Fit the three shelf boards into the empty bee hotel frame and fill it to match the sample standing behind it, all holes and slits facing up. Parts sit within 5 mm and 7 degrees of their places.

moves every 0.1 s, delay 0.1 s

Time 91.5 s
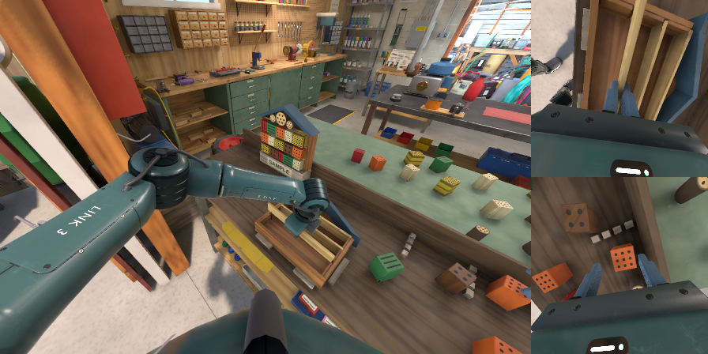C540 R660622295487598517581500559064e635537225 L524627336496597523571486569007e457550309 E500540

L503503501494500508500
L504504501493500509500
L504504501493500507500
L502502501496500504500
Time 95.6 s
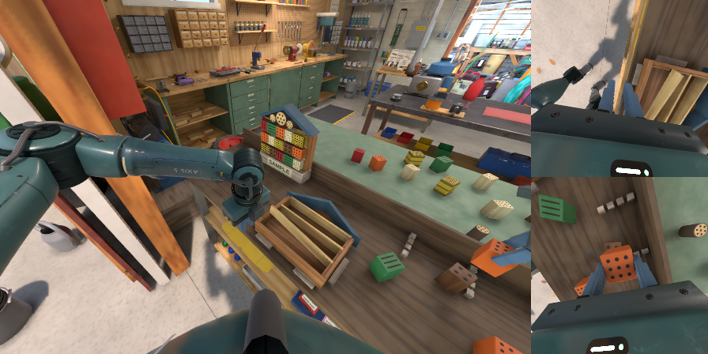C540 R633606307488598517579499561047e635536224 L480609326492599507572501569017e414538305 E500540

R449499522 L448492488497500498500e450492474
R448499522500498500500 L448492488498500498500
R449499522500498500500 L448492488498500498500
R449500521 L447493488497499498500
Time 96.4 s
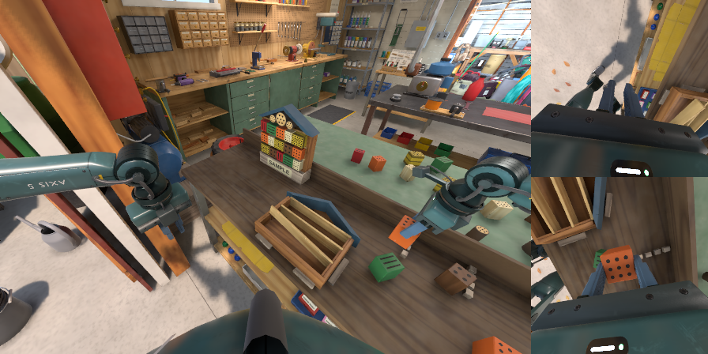C540 R590607325488598517576498565047e634545251 L438603315500600501572499570017e377536273 E500540

R450499521501498500500 L476496495499500499500
R450499522 L489498498
R450500522500498500500
R450499521
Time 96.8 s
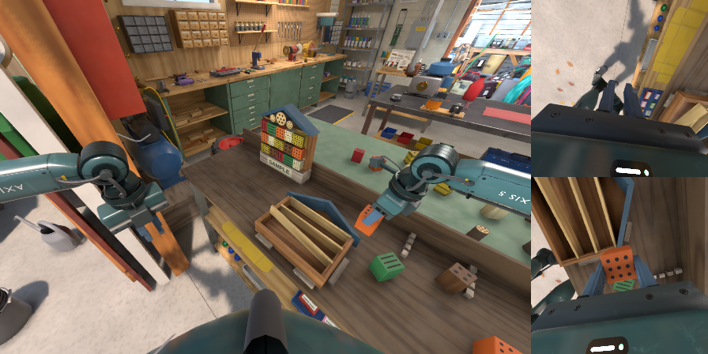C540 R569606334488598518574497567047e627548269 L432601314501600500572499569017e374537267 E500540

R449499521501499499500
R449499521501498499500
R449499522
R450498522501498500500
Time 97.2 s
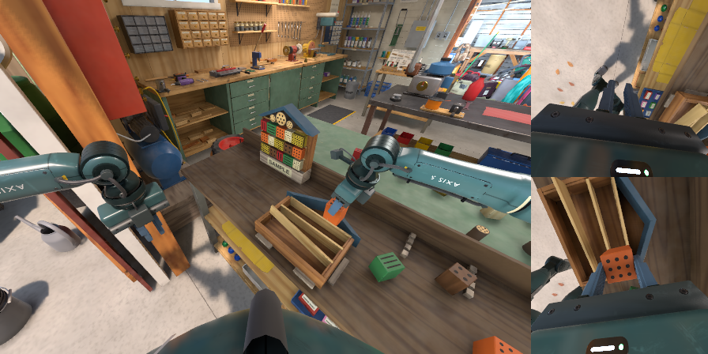C540 R547606343489598518573496568047e613552287 L432601314501600500572499570017e374537267 E500540

R450498521
R449499521501498500500
R452500519
R457502518501498500500
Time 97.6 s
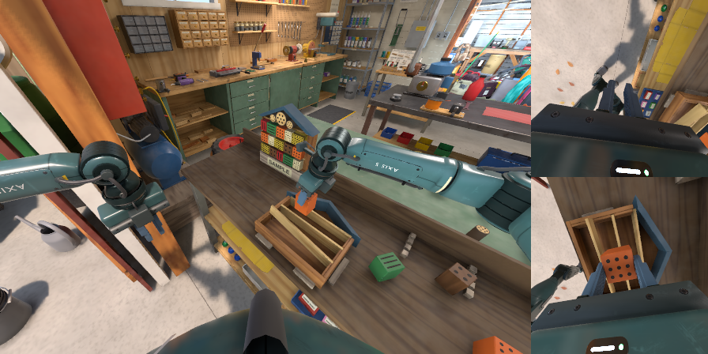C540 R526606351489598518571495570047e595553300 L432601314500600500572499570017e374537267 E500540

R467508514
R477517510
R488525505
R496527502e493509501
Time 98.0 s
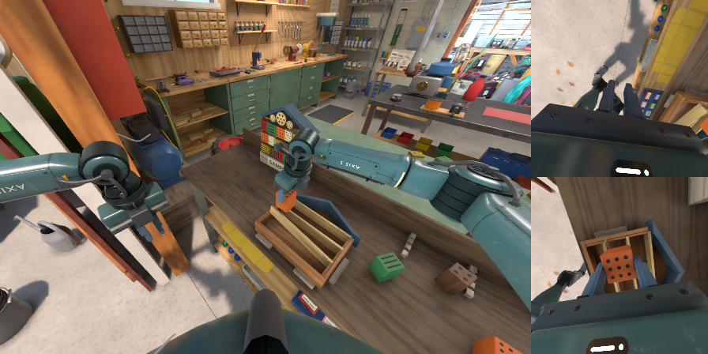C540 R516613356488598519570495571047e585556305 L432602314501600500572499570017e374537267 E500540

R500521500
R500510500
hold
hold
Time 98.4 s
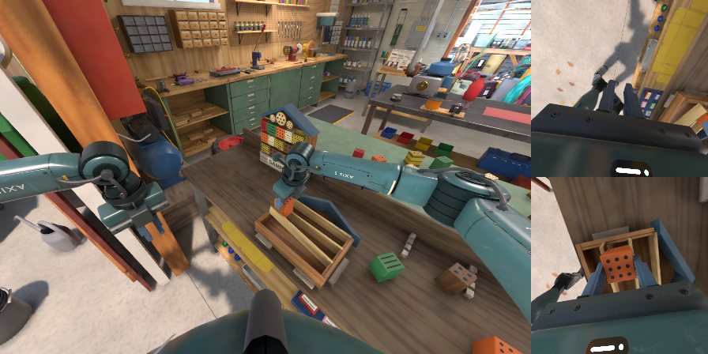C540 R515619356488598519570495571047e584558304 L432602314501600500572499570017e374537267 E500540

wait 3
R500502500
R499504501500501499500
R498505502501501499500
R497504502501501499500
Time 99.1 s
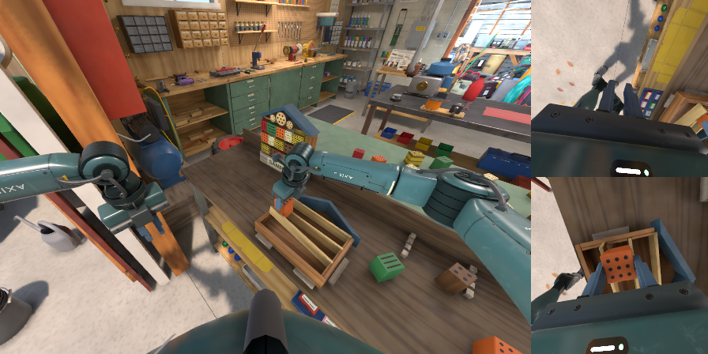C540 R515620356489598519571494570047e583559305 L432602314501600500572499570017e374537267 E500540

R499505501501501500500
R500505501
R500504500
R498503499
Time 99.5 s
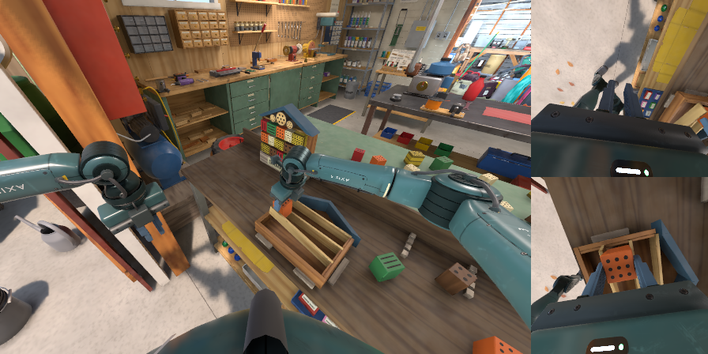C540 R515622357490597520572493570047e583560305 L432602314501600500572499570017e374537267 E500540

R498503498
R499504499499500501500
R499505499498500501500
R499506500498500502500
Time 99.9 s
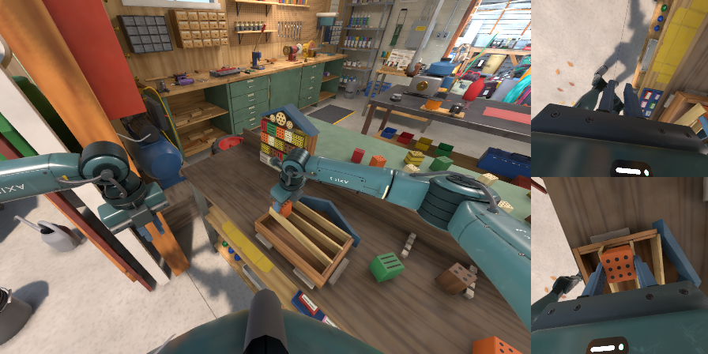C540 R514624357489597519572494569047e582561304 L432602314501600500572499570017e374537267 E500540

R499505501498500502500
R499507501498500502500
R499509502
R500500501500500500500
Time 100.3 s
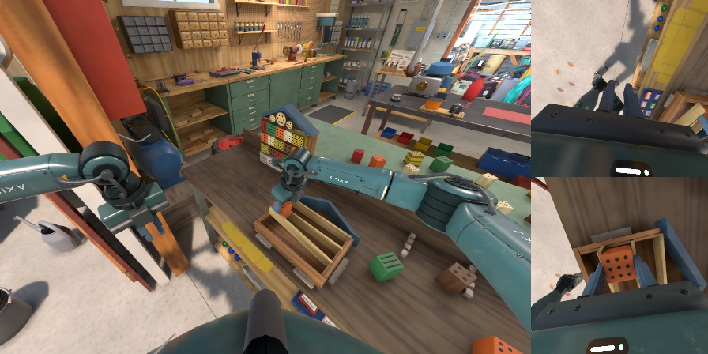C540 R514625357486598516572499570047e582562305 L432601314501600500572499570017e374537268 E500540

R499500500
hold
hold
hold
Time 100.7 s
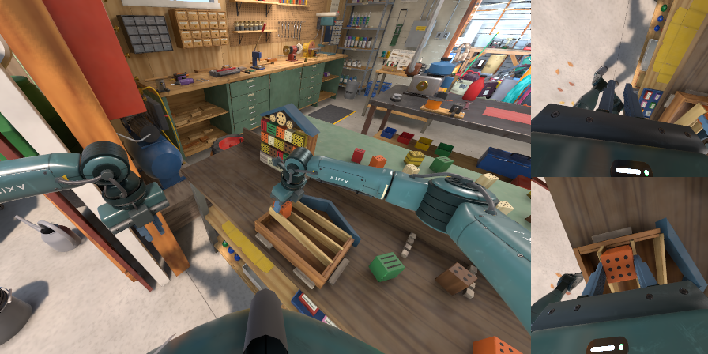C540 R514624357487598516572498570047e582561304 L432602314501600500572499570017e374537267 E500540

hold
R499500499
R499495499501500500500
R499489499
R501485497501500499500
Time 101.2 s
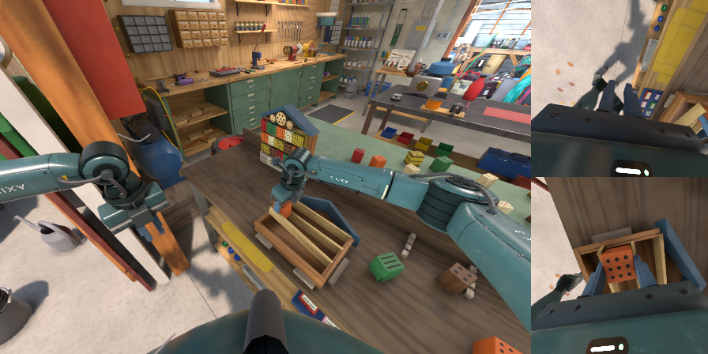C540 R514623357487598517572497570047e582560304 L432602314501600500572499570017e374537267 E500540

R504487496502501498500
R504493497
R502497499
hold
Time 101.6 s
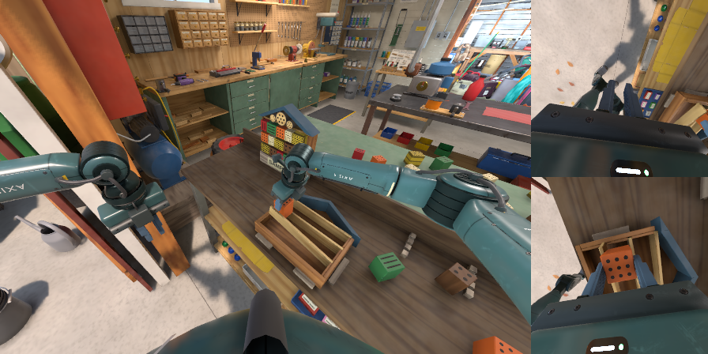C540 R515619356489598519572495569047e584559304 L432601314501600500572499570017e374537267 E500540

hold
hold
R499501501501500500500
R498503502501500499500
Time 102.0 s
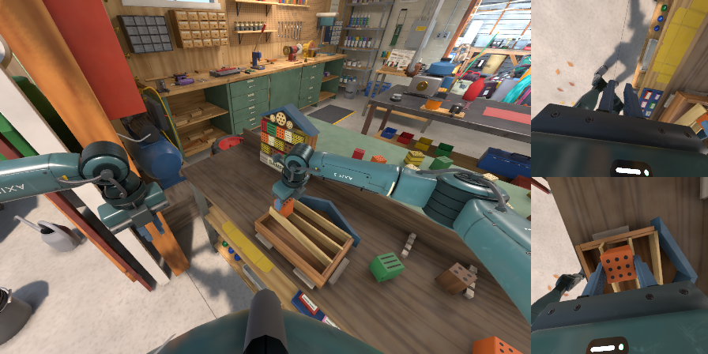C540 R515620356489597519572495569047e584559304 L432602314501600500572499570017e374537267 E500540

R497505503
R498505502501500499500
R499505501
R499504500
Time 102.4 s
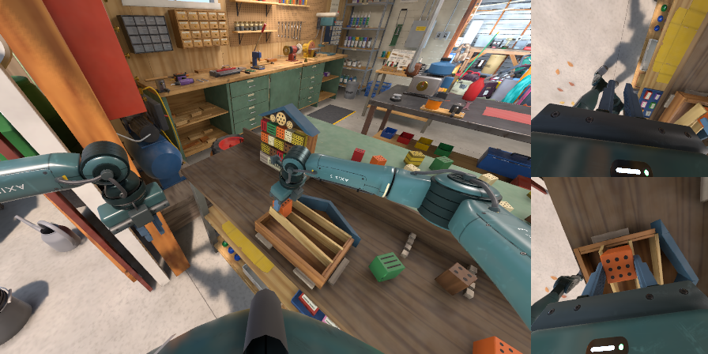C540 R514622357490597520572493569047e582560305 L432602314501600500572499570017e374537267 E500540

R499503499
R498503498
R499504499499500501500
R499505499498500502500
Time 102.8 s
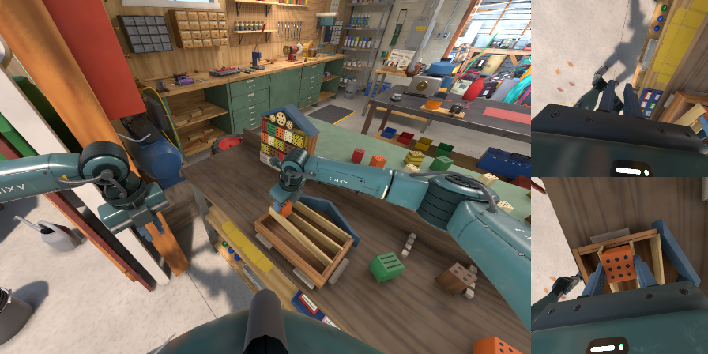C540 R514623357490597520572493569047e582560305 L432602314501600500572499570017e374537267 E500540

R499506500498500502500
R499506500498500502500
R499508501498500502500
R499510502
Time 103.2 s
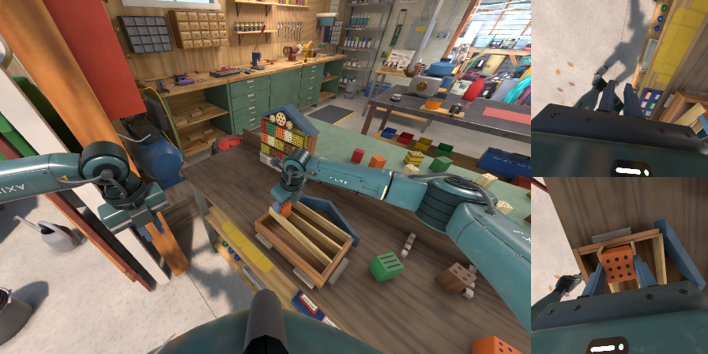C540 R514624357487598517572498569047e582562305 L432601314501600500572499570017e374537268 E500540

R499500500
hold
hold
hold
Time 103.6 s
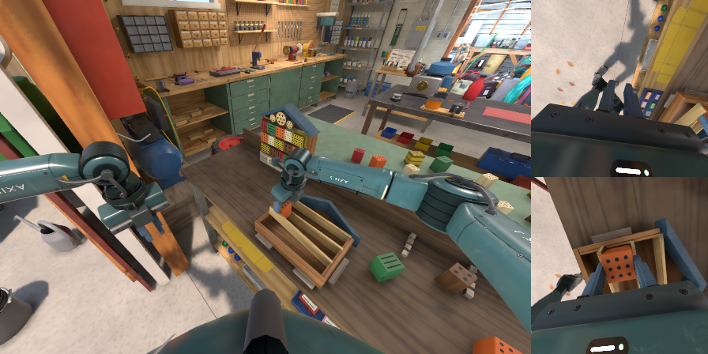C540 R514624357487598517572498569047e582561304 L432602314501600500572499570017e374537267 E500540

hold
hold
R498494499
R499488499
R501485497501500499500
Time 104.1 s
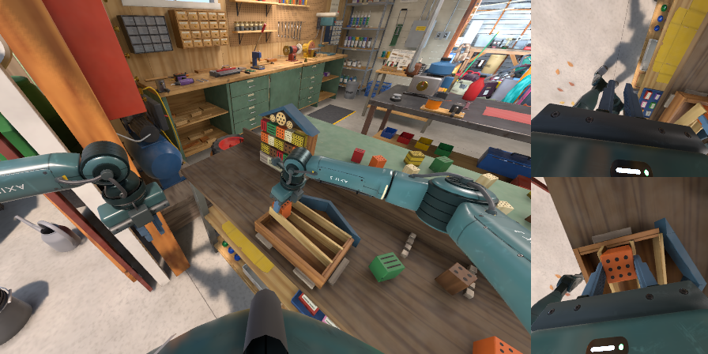C540 R514622357487598517572497569047e582560304 L432602314501600500572499570017e374537267 E500540

R504488496502500498500
R504493497
hold
hold
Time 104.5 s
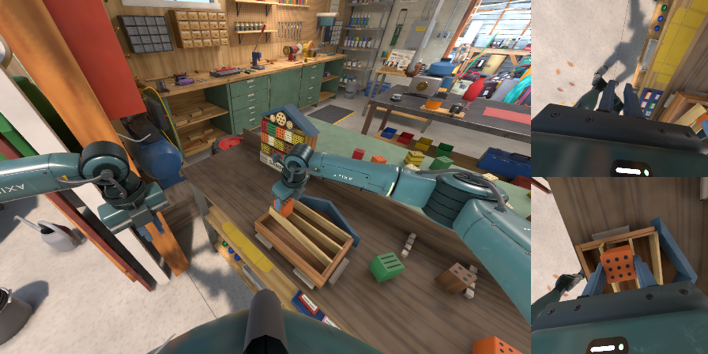C540 R515619356489598519572495569047e584559304 L432601314501600500572499570017e374537267 E500540

hold
R499500501
R498502502
R498504502501499499500
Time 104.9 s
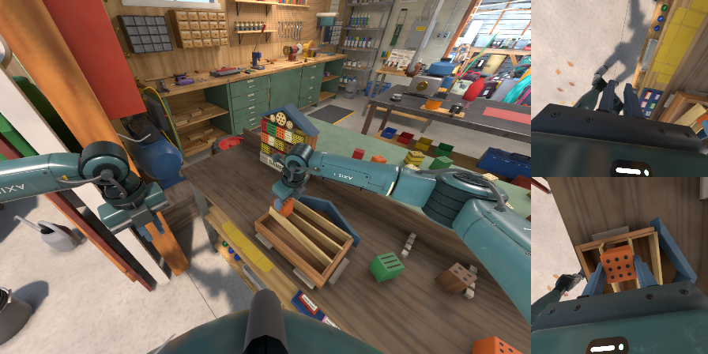C540 R515620356489598519572495569047e583559304 L432602314501600500572499570017e374537267 E500540

R498504502
R499505501
R499505500
R499504499
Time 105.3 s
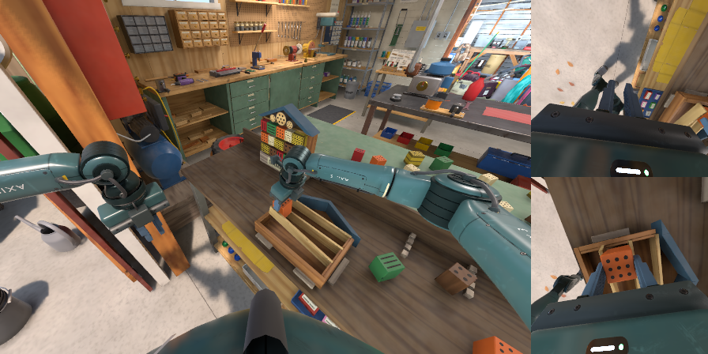C540 R514622357490597520571493570047e582560305 L432602314501600500572499570017e374537267 E500540

R498503498
R498503499
R498505499499500501500
R499506500498500502500
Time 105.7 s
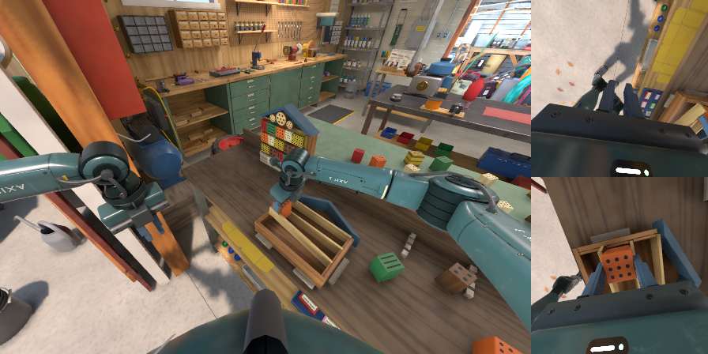C540 R514624357489597520572494569047e582561304 L432602314501600500572499570017e374537267 E500540

R499506500498500502500
R499506501498500502500
R499508501498500502500
R499510502
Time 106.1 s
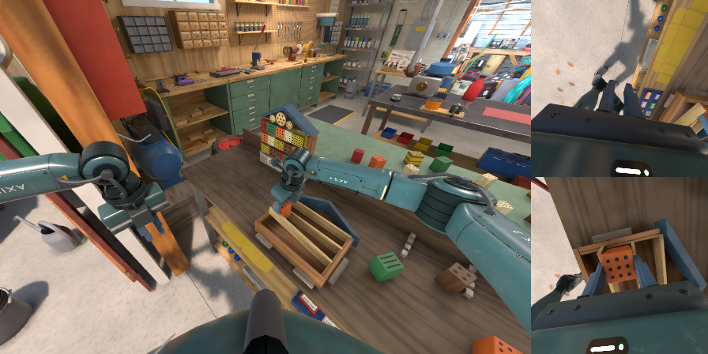C540 R514624357486598516571499570047e582562305 L432601314501600500572499570017e374537268 E500540

R500500500
R499500499501500499500
R499500500501500499500
hold
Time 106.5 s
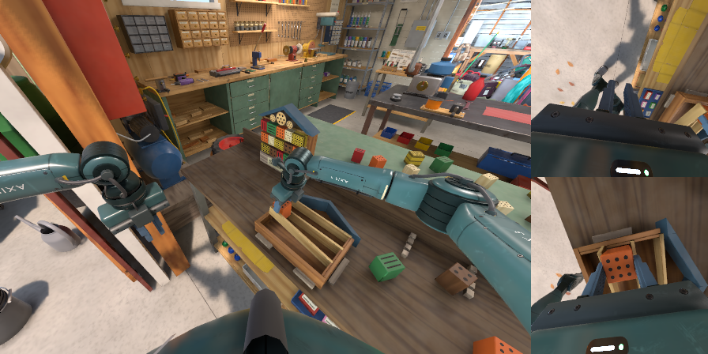C540 R514624357486598516571498570047e582561304 L432602314501600500572499570017e374537267 E500540

hold
hold
R498494499
R499488499
R502485497501500499500
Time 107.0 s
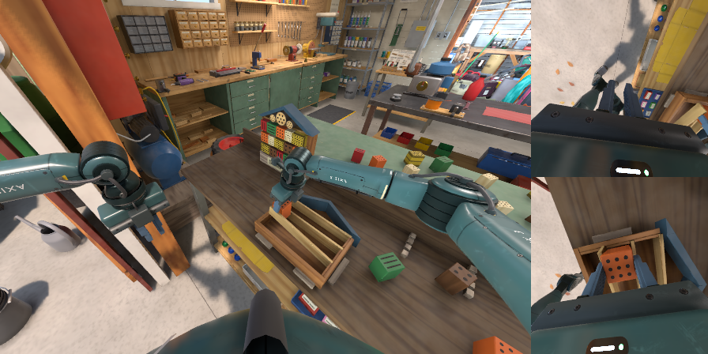C540 R514622357487598517572498570047e582561304 L432602314501600500572499570017e374537267 E500540

R505487496502501498500
R504493497
hold
hold
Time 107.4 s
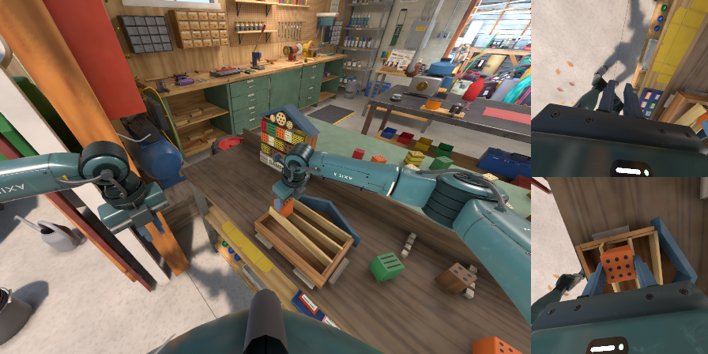C540 R515619356489598519572495569047e584559304 L432601314501600500572499570017e374537267 E500540

hold
hold
R500483500
R501468499 L502500500500500500509
R508461494 L514501503
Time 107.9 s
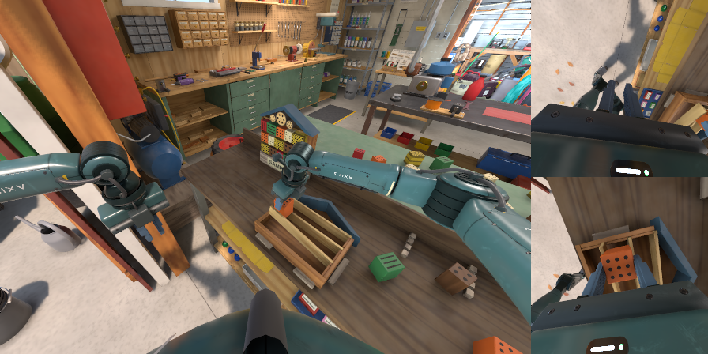C540 R515615356489598519572495569047e585556305 L432602314501600500572499570017e374536267 E500540

R518466487499500499500 L529502506501500501500
R532478479497500498500 L542503510502500502500
R543490472496500498500 L549503511502499502500
R548498468496500498500 L551504511502499502500e538497544
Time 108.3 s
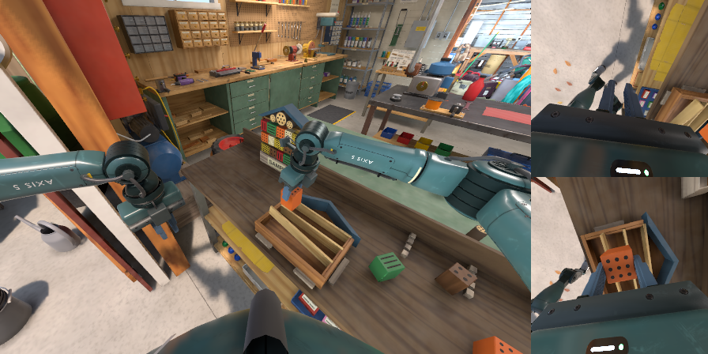C540 R525603349491598516572495569047e597551300 L445603317499600502572500570025e384536282 E500540

R548499467496500498500 L551504511e542496541
R548500467496500497500 L551503511502500501500e544498537
R548500467496500497500 L551503511502500501500
R549500467496499498500 L551504511503500502500
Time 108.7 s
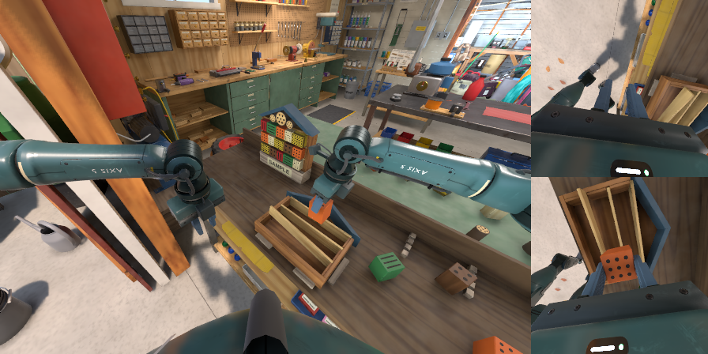C540 R545602336493599512572496570047e614550287 L466604322496600504571500570026e402535298 E500540

R548500467495499498500 L551504511
R548500467495500498500 L551503511502500501500
R547499468496500497500 L551503511502499501500
R548499467496500497500 L551503511502499502500
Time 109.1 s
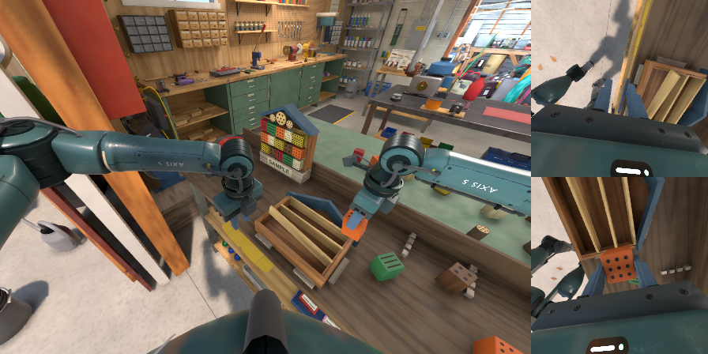C540 R565602322496600506571499570047e627547269 L488605327493600507571500571026e423537308 E500540

R546499467496500498500 L551503512502500502500
R539499473497500498500 L551503512503500501500
R530499480497500498500 L551504511503500501500
R516499489 L547507510502500501500
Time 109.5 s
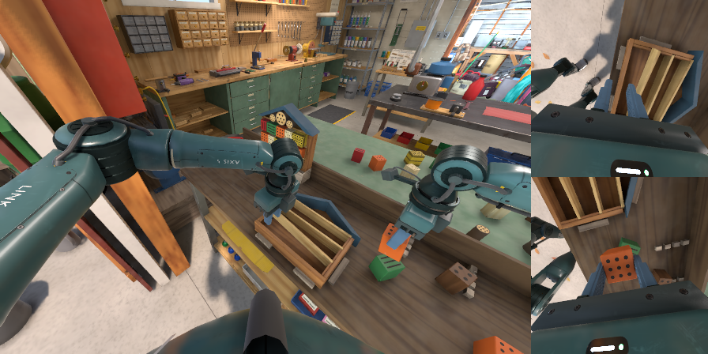C540 R583602310499600502571499570047e633544253 L509607333490599510570500571026e446539311 E500540

L540511510502500501500
L527519508
L515527505501500500500
L506530503
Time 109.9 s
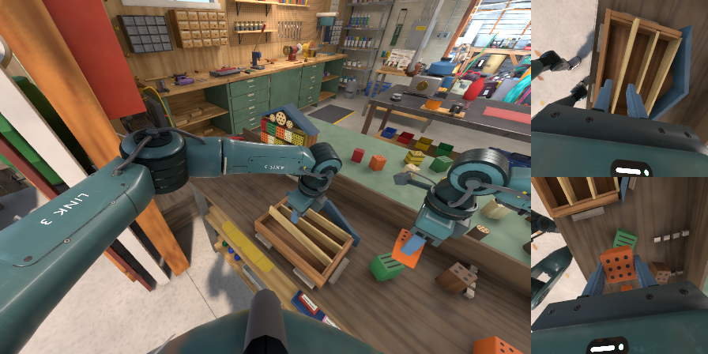C540 R585602309500600500571500570047e634544251 L524613336488599511570500571026e462544308 E500540

L502527501
L500516500
L499506500
hold
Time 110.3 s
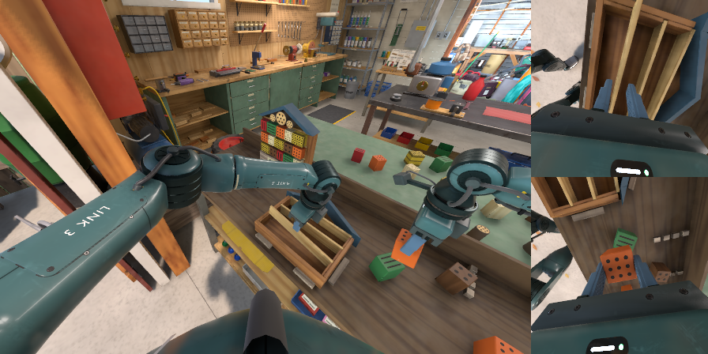C540 R585602309500600500571500570047e634544251 L525622337488599511570500571026e463548308 E500540

hold
L499511500
L499521500500501500500
L499524500
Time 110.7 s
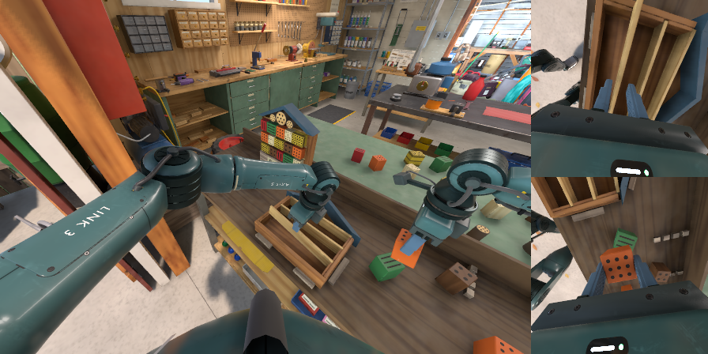C540 R585602309500600500571500570047e634544251 L525625337488599511570500571026e463551307 E500540

L499521501501501501500
L499516501
L500511500500500500500
L500506500
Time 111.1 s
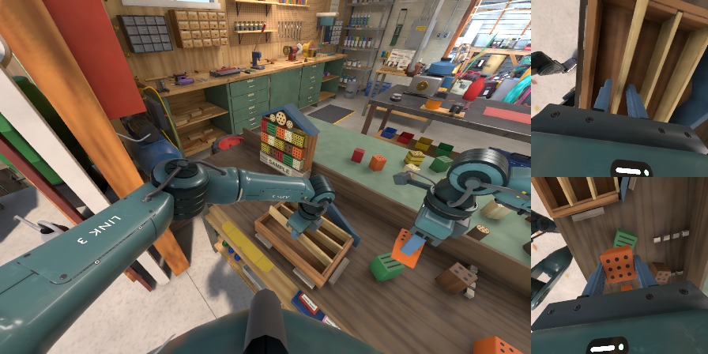C540 R585602309500600500571500570047e634544251 L524633337488598512571500570026e465555306 E500540

hold
L500500500
L500499500500500500474
hold
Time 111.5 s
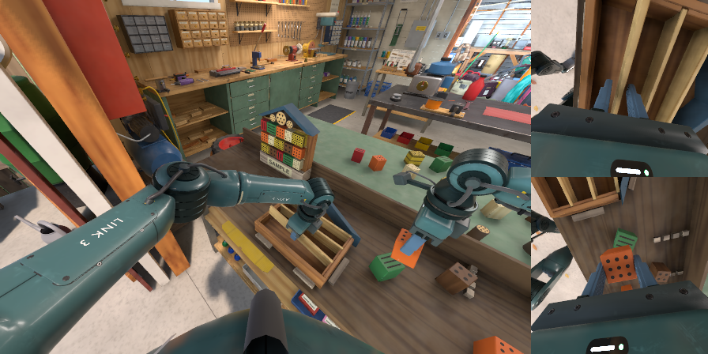C540 R585602309500600500571500570047e634544251 L524634337488599512571500570026e465555306 E500540

hold
hold
hold
hold
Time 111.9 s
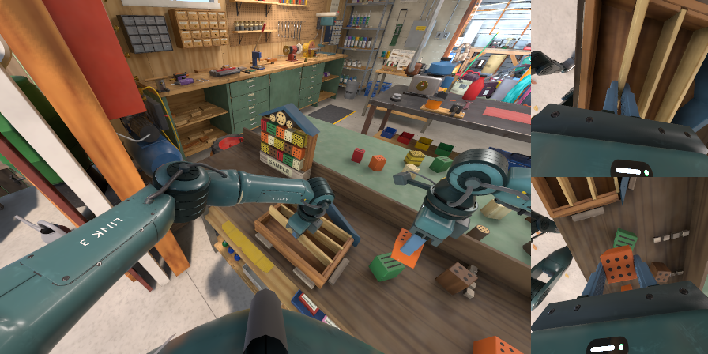C540 R585602309500600500571500570047e634544251 L525634337488599512571500570007e465555306 E500540

hold
L500496500498500498500
L499492500495500496500
L499489500494500494500
L499489500494501494500
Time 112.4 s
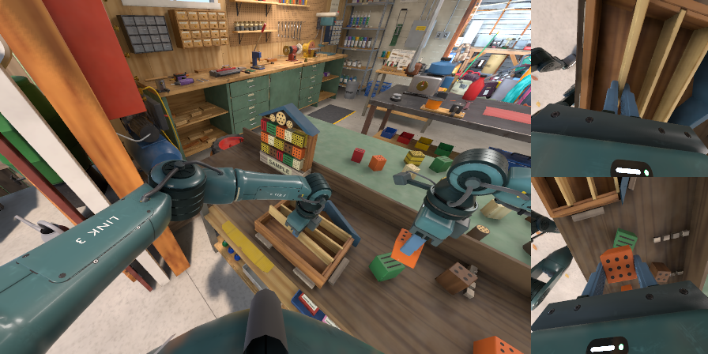C540 R585602309500600500571500570047e634544251 L524631337493600507571500571007e462554307 E500540

L501489500495501494500
L501489499496500495500
L503489499499500495500
L505491499501500495500
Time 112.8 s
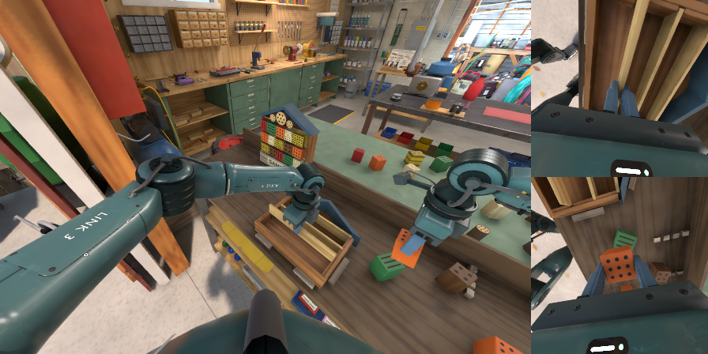C540 R585602309500600500571500570047e634544251 L525627337501600502571498570007e458553308 E500540

L504494499
L502497500501500499500
L500500500
hold
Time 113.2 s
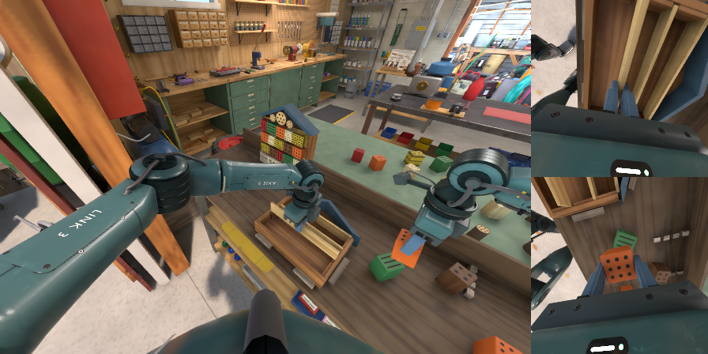C540 R585602309500600500571500570047e634544251 L526625337504600503571495570007e457552309 E500540

hold
L500502500500500499500
L500504501501499497500
L500505501502499497500
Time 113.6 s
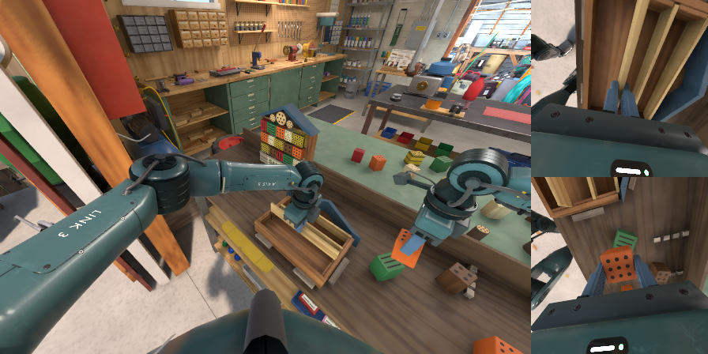C540 R585602309500600500571500570047e634544251 L526626337505600504571493571007e456553309 E500540

L500505501502500497500
L500504500505500494500
L499503500507500491500
L498502499505500493500
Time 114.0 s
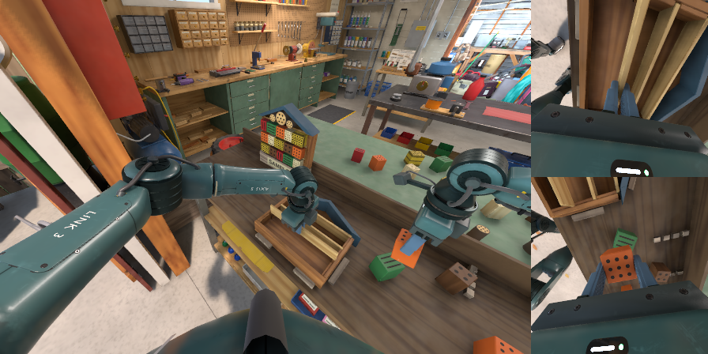C540 R585602309500600500571500570047e634544251 L526628337513598511569483570007e450554309 E500540

L499503499501500497500
R501500500 L500503499499499499500
L499503499
L498502498499499499500
